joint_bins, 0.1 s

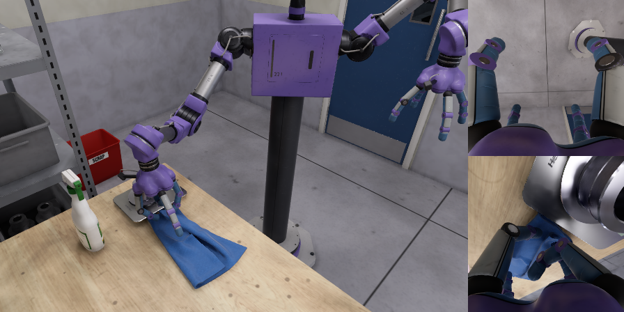R joints 36 27 77 87 -141 -74, 655 -452 35, 9 12 -99, -58 81 5, 38, tips 0 -24 176, -25 0 113, 0 34 179, -140 0 160. L joints -1 137 118 -70 81 -93, 444 406 299, 0 0 -100, 0 -100 0, 195, tips 0 110 179, 110 0 179, 0 -110 179, -110 0 179. Camera 1447 -177 816, -82 -4 -57, -5 100 0

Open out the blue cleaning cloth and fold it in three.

127 129 133 128 128 129 50 128 128 128 128 128 128 128 128 128 128 128 128 128 128 128 128 128 128 255 128 128 128 128 128 128 128 128 128 128 128 128
